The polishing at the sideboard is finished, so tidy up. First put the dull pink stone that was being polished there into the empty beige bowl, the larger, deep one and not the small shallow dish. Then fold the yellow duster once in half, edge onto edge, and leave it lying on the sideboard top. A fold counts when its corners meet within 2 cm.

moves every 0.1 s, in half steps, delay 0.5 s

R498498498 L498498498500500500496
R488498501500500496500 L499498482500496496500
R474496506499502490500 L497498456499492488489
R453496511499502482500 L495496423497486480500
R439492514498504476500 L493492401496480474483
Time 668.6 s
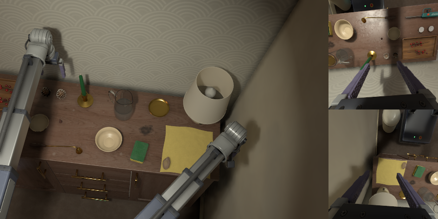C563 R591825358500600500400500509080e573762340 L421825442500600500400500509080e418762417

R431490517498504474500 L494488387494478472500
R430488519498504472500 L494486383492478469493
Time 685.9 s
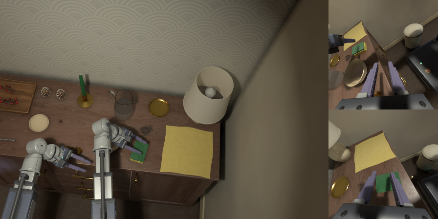C563 R522877383571571493459533415040e480833362 L462877360571570492460532414029e414833340

R605498465484486501500 L611500518486486503500
R607498463484484501500 L611500516488488503500
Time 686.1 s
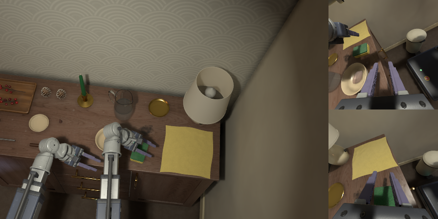C563 R533877379570571492463527411037e489833359 L473877362571570492466524409029e423833342

R603498465486484501496 L609500514490488501497
R597496467486486501500 L602498509492490501497
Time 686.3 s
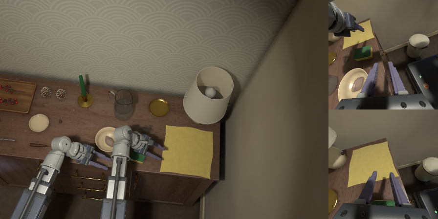C563 R543877376570571492467522408037e497833356 L484877364571570492473516405029e432833345

R586496470488488501500 L592498504494494502497
R572496477490490501500 L574498499496496500500
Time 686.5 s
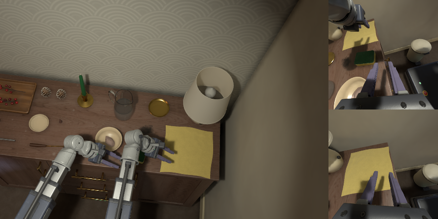C563 R554878372570571492472517406032e506833353 L496877365571570491478510403029e442833348

R555496482492492501500 L558498496498498500500
R531496488 L532496496
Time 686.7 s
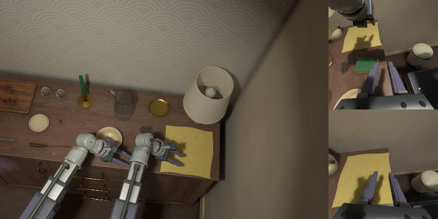C563 R565878369570571492477511403032e515833350 L507878367570571491482505402029e452833351

R510496495 L512496499
hold
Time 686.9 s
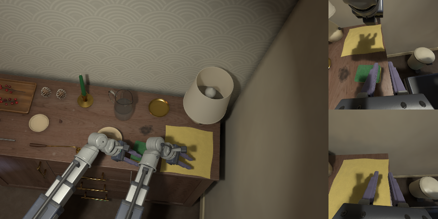C563 R576878366570571492482506402028e523833347 L518878368570571492486502401029e461833352

L498498500
hold
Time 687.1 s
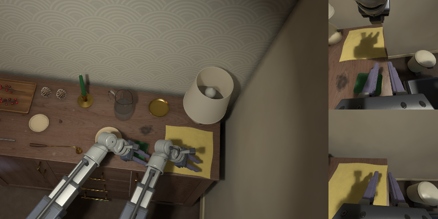C563 R582878363570571492485503401028e530833345 L525878369569571491487501401026e469833353

hold
hold
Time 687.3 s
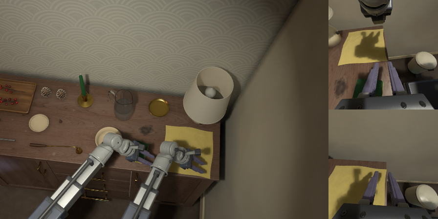C563 R588878362569571491487500401028e533833344 L531878368569572491487500401026e472833353

L496498500
hold
hold
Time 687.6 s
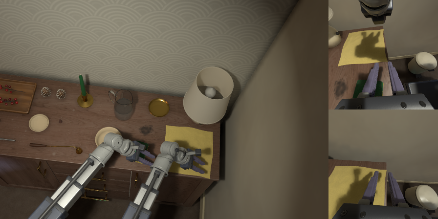C563 R588878362570571491487500401028e533833344 L531878368569571491487500401026e473833353

hold
R500500500 L498500500
R500512500e500516500 L498512500e500516500
R500530500e500532500 L500530500e500532500
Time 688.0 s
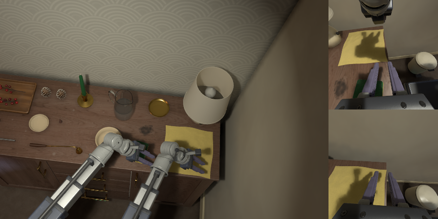C563 R588878362570571491487500401028e533833344 L530878368569571491487500401026e472833353

R498542500e498546500 L500542500e500546500
R498540500e498544500 L500540500e500544500
R498526498e498530500 L498526500e500530500
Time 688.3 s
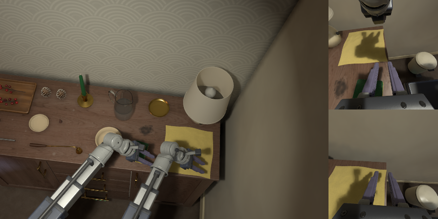C563 R588878362570571491487500401028e533833344 L530878368570571491487500401026e472833353

L498510500
hold
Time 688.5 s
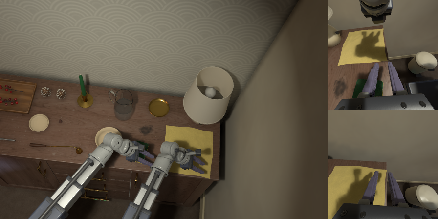C563 R588879362569571491487500401028e533834344 L530879368569571491487500401026e472834353

hold
hold
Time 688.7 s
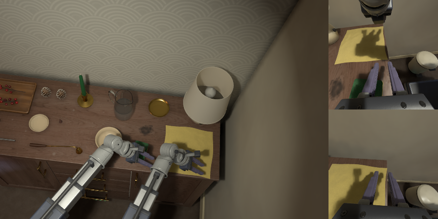C563 R588884362570571491487500401028e533838344 L530884368570571491487500401026e472838353

R516510499501500508500 L522510498501500508500
R532524498501500516500 L547522493501498516500
